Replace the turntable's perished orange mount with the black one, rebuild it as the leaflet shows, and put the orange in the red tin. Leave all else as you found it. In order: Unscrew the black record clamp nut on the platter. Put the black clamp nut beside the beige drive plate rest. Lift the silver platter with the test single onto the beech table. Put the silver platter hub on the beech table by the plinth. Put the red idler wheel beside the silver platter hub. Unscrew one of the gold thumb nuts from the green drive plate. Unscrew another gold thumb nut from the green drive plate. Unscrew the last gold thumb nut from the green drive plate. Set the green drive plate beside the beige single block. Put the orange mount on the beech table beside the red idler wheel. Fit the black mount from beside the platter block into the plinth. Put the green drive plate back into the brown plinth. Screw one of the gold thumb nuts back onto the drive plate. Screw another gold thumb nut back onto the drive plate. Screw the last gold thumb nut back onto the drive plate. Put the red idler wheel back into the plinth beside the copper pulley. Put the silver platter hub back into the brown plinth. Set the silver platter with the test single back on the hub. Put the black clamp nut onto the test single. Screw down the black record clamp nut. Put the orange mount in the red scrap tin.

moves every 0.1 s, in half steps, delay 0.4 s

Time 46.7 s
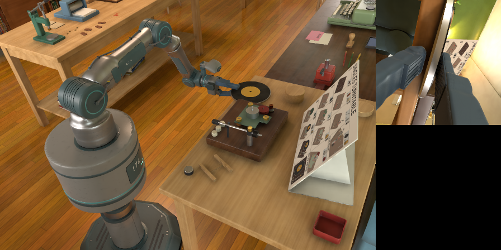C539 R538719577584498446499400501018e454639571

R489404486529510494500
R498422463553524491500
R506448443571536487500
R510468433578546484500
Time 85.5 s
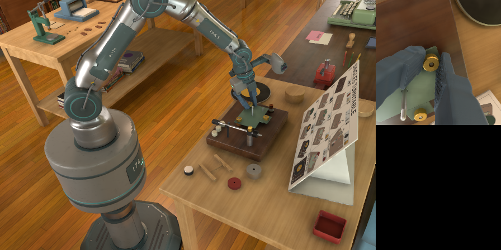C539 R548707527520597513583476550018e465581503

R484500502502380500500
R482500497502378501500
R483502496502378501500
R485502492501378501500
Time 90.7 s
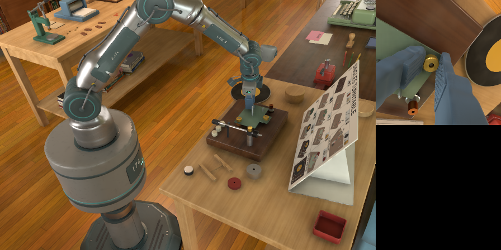C539 R546707528503597523514477596018e469585501

R488504489502378499500
R491504488502378502500
R492504487500378502500
R496504488500378500500
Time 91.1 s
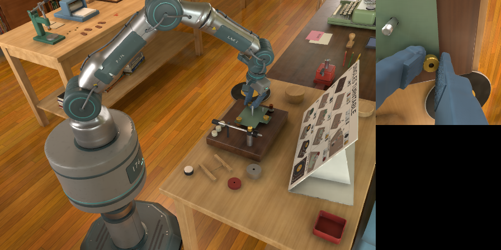C539 R544707527484597517434477571018e474591502

R499504487500378500500
R502504487499378501500
R503504489498378501500
R505504490498378501500
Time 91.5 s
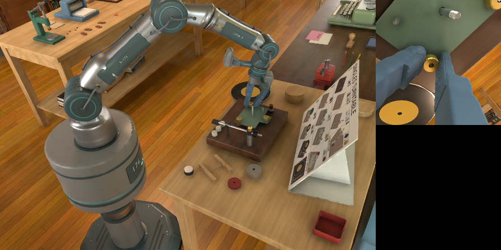C539 R543707525477597496404477483018e477596508

R507504493498376500500
R507502495498376500500
R507502498498380499500
R503498499498418499500
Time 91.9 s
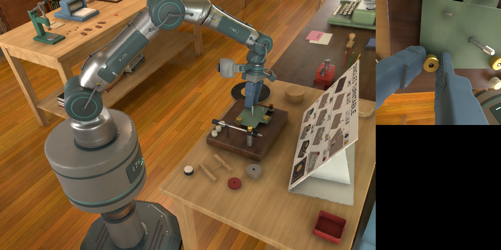C539 R544707523486597481444477421018e475595511

R499494499499464499500
R496492498
hold
hold
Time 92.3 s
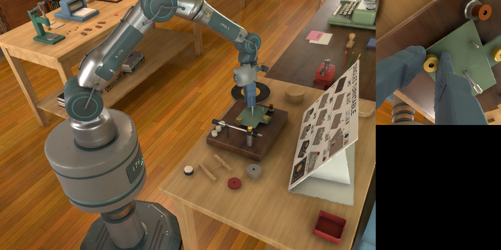C539 R547707522507597477526476407018e469588512

hold
R496490498
R494480499498502501500
R493468500500518500500
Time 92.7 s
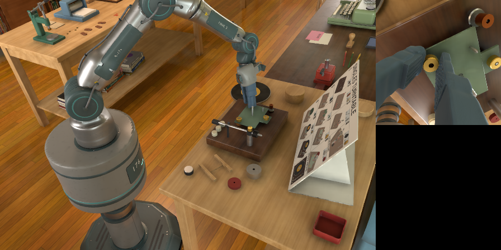C539 R547706522508597477529476407018e468587512

R492464503500538500500
R494476508500566500500
R491494511501588501500
R489504514502602501500
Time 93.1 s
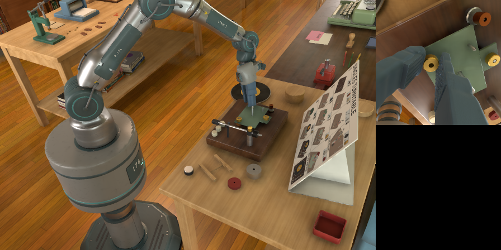C539 R546703522506597476524476406018e467586512

R488502514502606501500
R487502515502608501500
R488502517502608500500
R490502517502608500500
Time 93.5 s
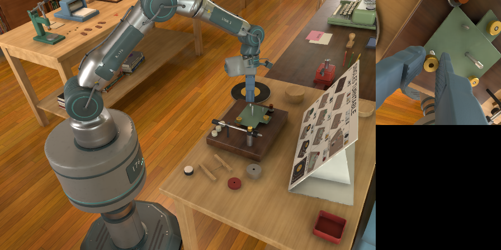C539 R545701524495597476475476406018e469589513

R489502518503610501500
R491502517503610501500
R493502517501608499500
R494502518501608498500
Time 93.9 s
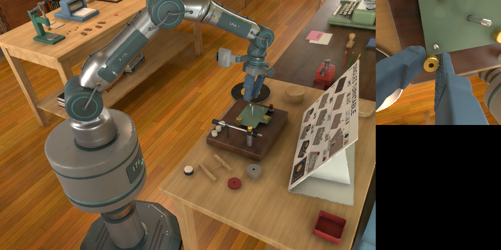C539 R543702528479597487415476453018e475595512

R493504519501608498500
R496504517502608499500
R495504516502610498500
R496504515502610498500
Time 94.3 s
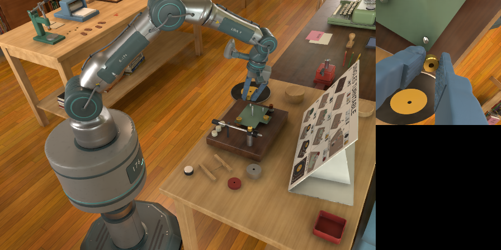C539 R541703532477597506408476530018e476594508

R497504514499608498500
R497504514499602498500
R497506511500592497500
R497506508500574497500
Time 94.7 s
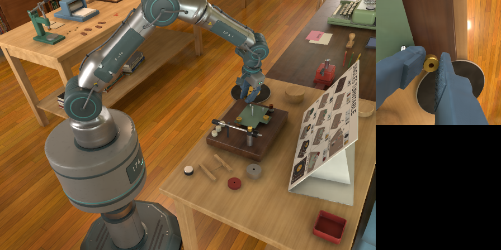C539 R541705536489597522459476588018e472589505

R498508504501554498500
R498520501500532500500
R496530499
R496524499498502500500
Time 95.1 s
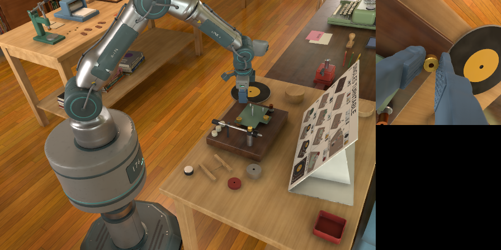C539 R541706539506597523527476593018e466583505

R498508500500500500514
R498500500500500500505
R498498500
R498498500
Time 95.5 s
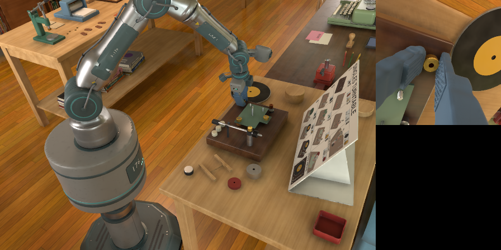C539 R541712540511597521545476586018e466584507

hold
hold
hold
hold
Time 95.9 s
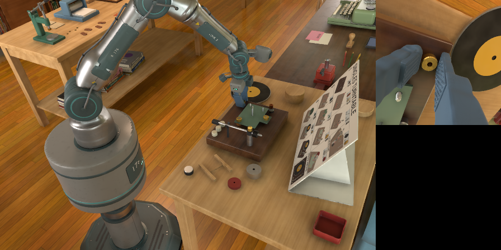C539 R541711540511597521545476586022e466584507

R498496498500500500505
R498492500
R498484500
R498474498502502498500
R504460485502522498500
R514450468500546500507
R524452448500574500500
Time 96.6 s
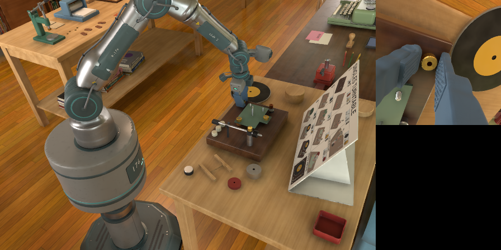C539 R541711540511597521545477586023e466584508

R530462433500596500500
R533468425500606500500
R535468423498608501500
R532470422497608499500
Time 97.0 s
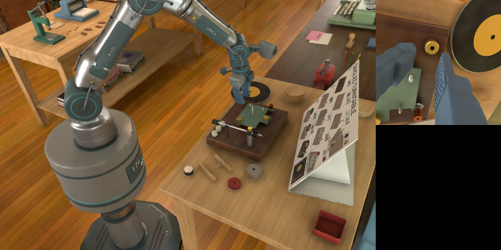C539 R543702536516597518564476573030e462580505

R531474421497610500500
R530482423497610500500
R529490425496604500500
R522504435496588499500
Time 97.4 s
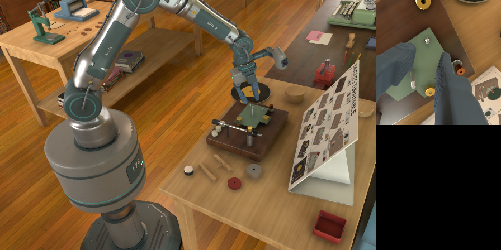C539 R551695518524597500597476497030e460577501

R516516451498566500500
R508532471498540500500
R502546489498518500500
R499538498
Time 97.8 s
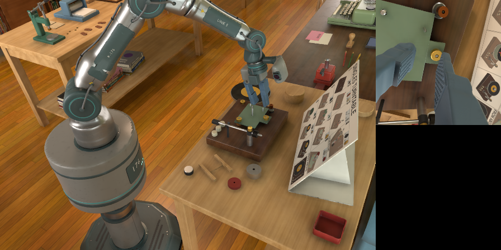C539 R558694503517597484569476431030e466582500

R497516499
hold
hold
R497498499
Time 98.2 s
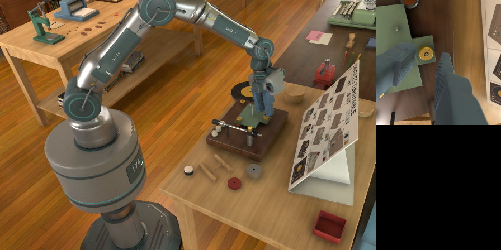C539 R559701499513597480555476420030e470586500

R499506498
R499514498
R499518498
R499518496500500500497
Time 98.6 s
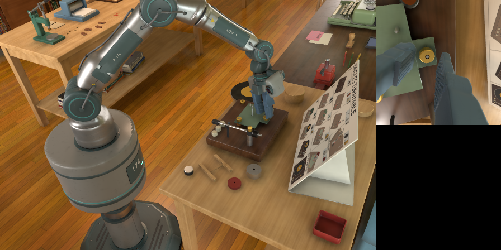C539 R559702499514597480555476420030e471587500

R497512497
R497508497500500500493
R497508499
R498504501499500498491
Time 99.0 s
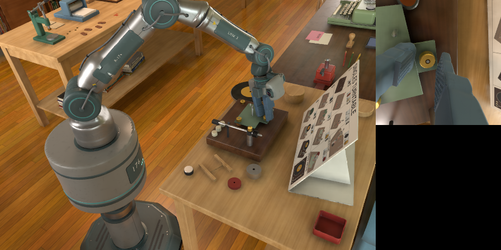C539 R559706499514597480555476420030e473589500

R496504501
hold
R497500499500500500492
hold
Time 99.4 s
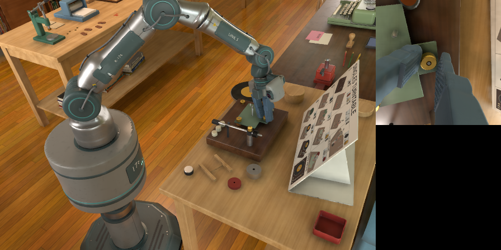C539 R559707500513597481555477420021e473589500

hold
R503502501500454500500
R504502505500406500500
R504502507500392498500
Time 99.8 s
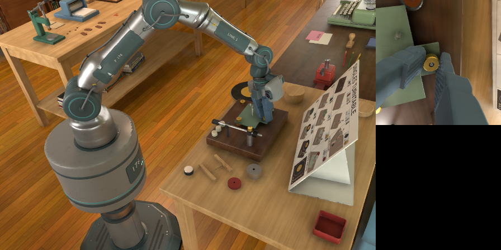C539 R559707500514597480555476420018e473589500

R502502508500400498500
R500502508500404500500
R496502509498404499500
R496502510499406497500
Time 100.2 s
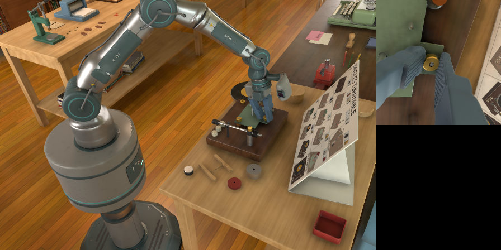C539 R560707501521597488584476450018e472587499

R495502509500406500500
R492502509500404500504
R490502507501400497500
R487502506501390497500
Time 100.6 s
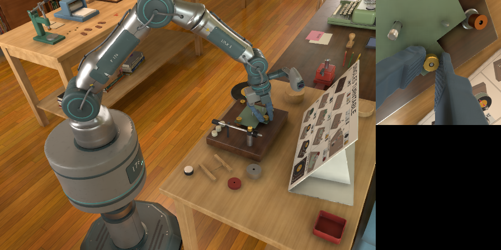C539 R560707503523597506594476525018e470585493

R485502506500382500500
R484502503500378500500
R483502501502378501500
R483502497502378501500
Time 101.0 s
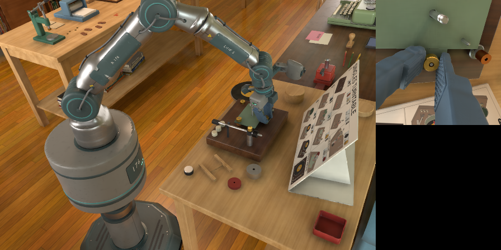C539 R559707505515597519560476576018e472587491

R484502494501380501500
R485502493501380502500
R487502490500378500500
R490502487500378500500
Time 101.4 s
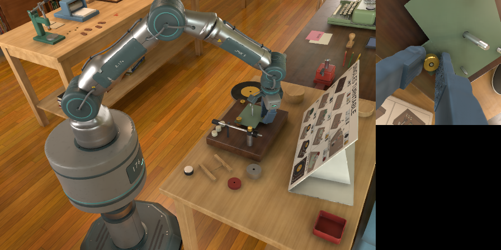C539 R557707505495597523478476595018e477593489

R491502485500378502500
R494502486499380502500
R497502485499380502500
R499502486499378501500
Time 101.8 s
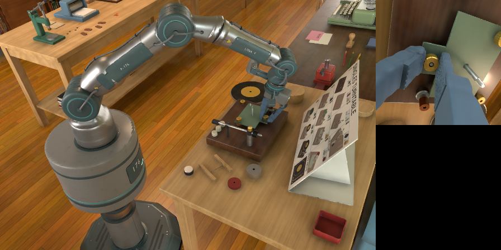C539 R555707504479597511413477543018e482601492

R502502486498378501500
R506502489498378501500
R507502491498378500500
R508502495498380500500
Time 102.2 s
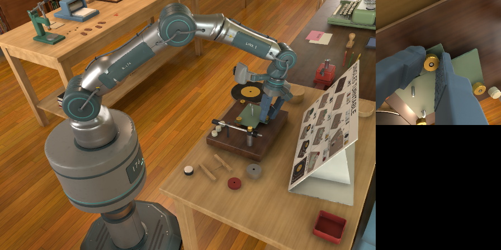C539 R554707501479597490412476459018e483603497

R508502496498398499514
R502500497497442501505
R497498495499500502511
R490498493500562500500
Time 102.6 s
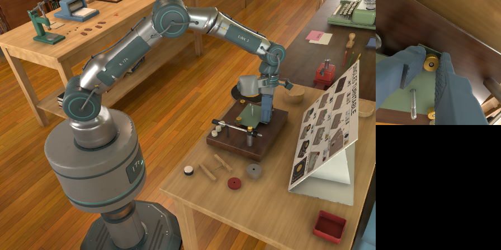C539 R556707500495597477477476406018e479597501

R486498498500604500500
R485498502500620500500
R487502506499622502500
R487502506500622502500
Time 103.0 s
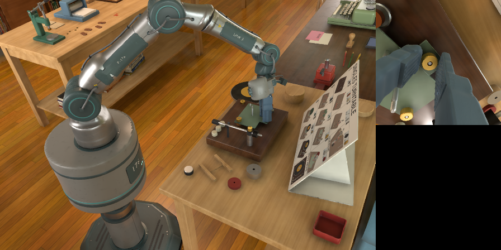C539 R557707499500597476501476403023e476593501

R491502507500622500500
R492502507500622500500
R495502507501622502500
R498502510503622503500
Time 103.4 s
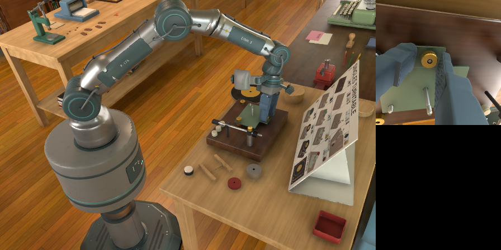C539 R554706501482597484427476436029e481599500

R500502507503622502500
R503500510502622501500
R507494511500622498500
R511496511502620498500
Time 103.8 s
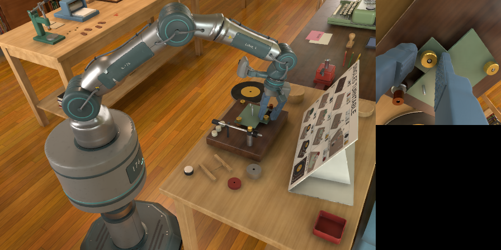C539 R554706504477597503404477517029e483602495

R508498506502620499500
R507502503503620501500
R508504500501620499500
R507504497501620498500
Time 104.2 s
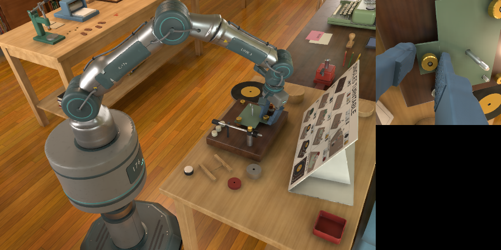C539 R557706506491597522463477590030e479596490

R507504494501618498500
R507504493500610500500
R503504494502604500500
R500504494500598500500
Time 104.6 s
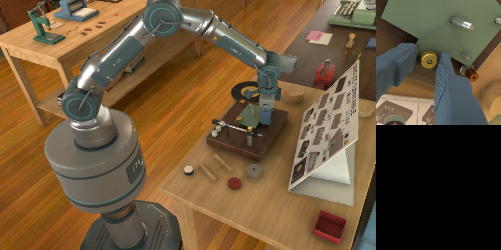C539 R559706506509597522537476590029e475590489

R497502495499594498500
R498502494499594498500
R497504494499596499500
R498504492500598500503
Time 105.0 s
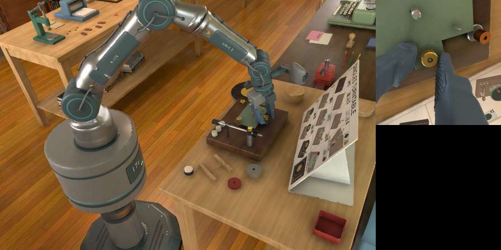C539 R561706502523597507593476528029e470586493

R495504491501602498503
R494504492499608496494
R492506496498580498500
R498508502498536498483
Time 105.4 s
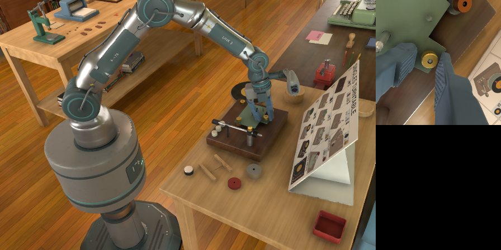C539 R560706500521597491589477461029e471586497

R498504501
R497504499
R497504499500500500500
R497504499500500500493
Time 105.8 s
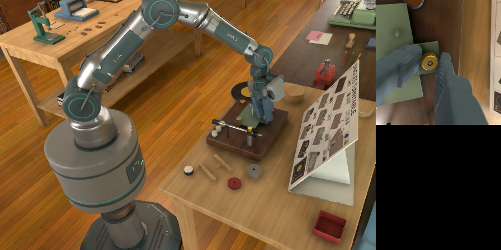C539 R559707500514597480555476420020e473589500

R497504499500500500504
hold
hold
hold
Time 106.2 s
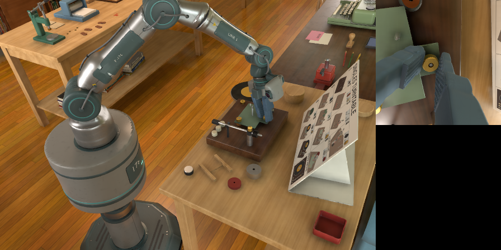C539 R559707500514597480555476420019e473589500

hold
R501502502500450500500
R504500505500404500500
R501500506500392498500
R500500506498398498500
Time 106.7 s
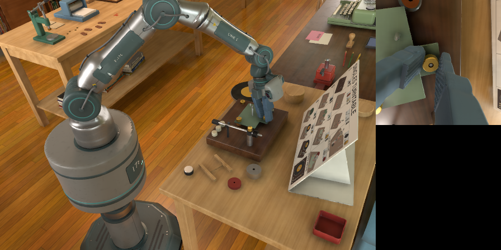C539 R559707500514597480554476420019e473589500

R498500508498402500500
R497500507498404499500
R496500507498404499500
R495500506499404499500
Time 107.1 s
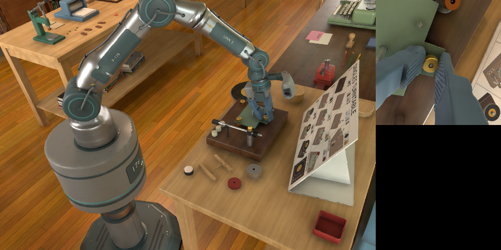C539 R560707502523597494594476474018e470586497

R492500506500404500500
R491500505502398499500
R489500506501388497500
R488500503500382498500
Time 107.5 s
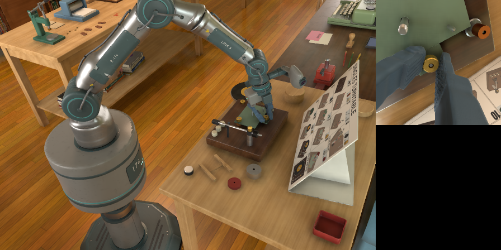C539 R560707504522597508591476533018e470585494

R486500501500378498500
R485500500500378500500
R486500497502378501500
R486500495503376500500
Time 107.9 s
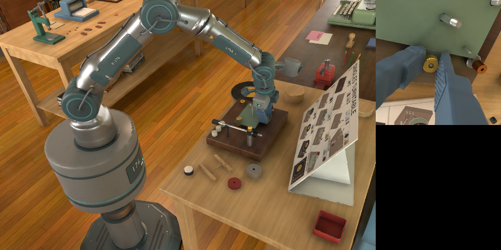C539 R558707505510597521543476587018e473588490

R487500492502376499500
R490500491500378500500
R490500489500378500500
R493500487500378500500
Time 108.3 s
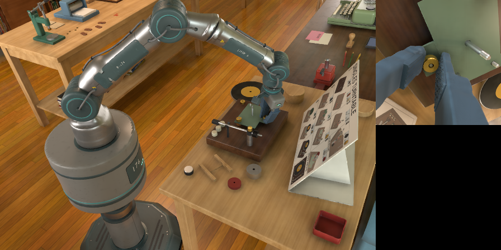C539 R556707505490597521459476588018e479595489

R495500488499376502500
R498500487499376502500
R500500489500378503500
R502500489499378503500
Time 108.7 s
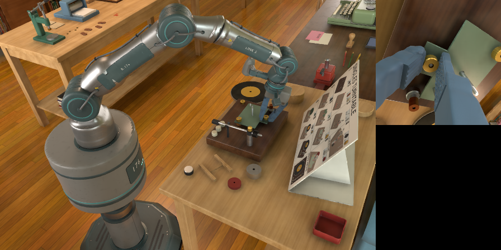C539 R554707503477597506406477523018e483602493

R503500492498378501500
R505500493498378500500
R506500494498376502500
R505500497499394502514
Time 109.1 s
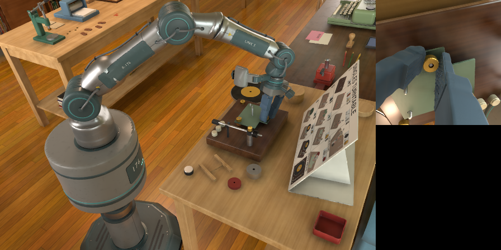C539 R555707500483597484430477433018e482601499

R500498496499442502505
R494498495499500502510
R489496495499560501500
R484502499499602501500
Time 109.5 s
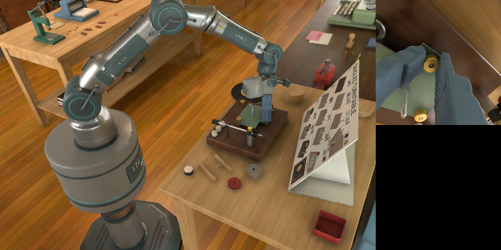C539 R557707499500597476496476403018e478595501

R486500503500618500500
R486500504498622499500
R487500504500622500500
R491500507500622500500
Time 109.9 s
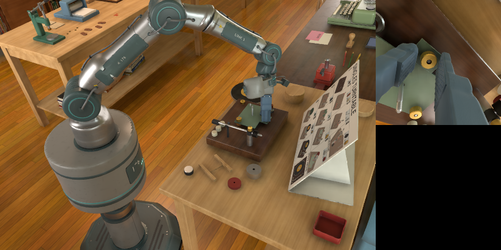C539 R556706499496597477482476404028e477594501

R492500509501622502500
R494500510501620502500
R498500510501620501500
R501500510499622502500
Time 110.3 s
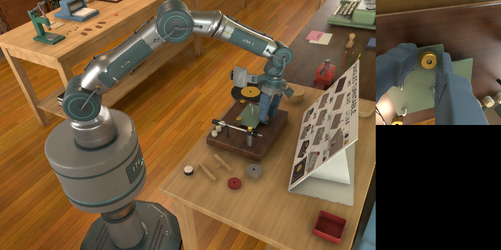C539 R554706501480597489414477454028e482600499

R505500510499622502500
R509496511502620500500
R511496507502620498500
R508498504502620499500
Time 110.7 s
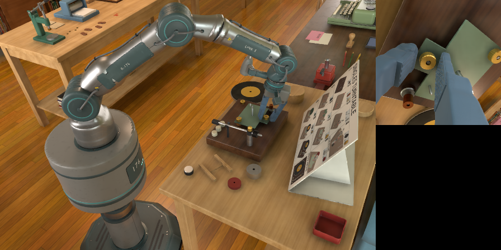C539 R554707504478597509410476538028e483601494

R508502502502620499500
R510502499500620500500
R508502496500620500500
R507502494501618498500
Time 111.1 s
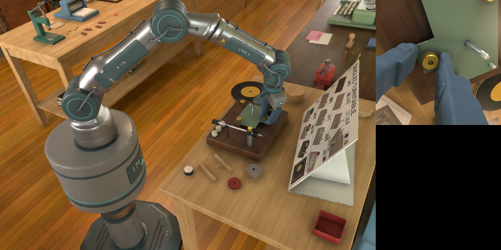C539 R557706506494597523473476593028e479596490

R506502491500610498500
R503502492500604498500
R502502493499598498500
R499502494499594498500
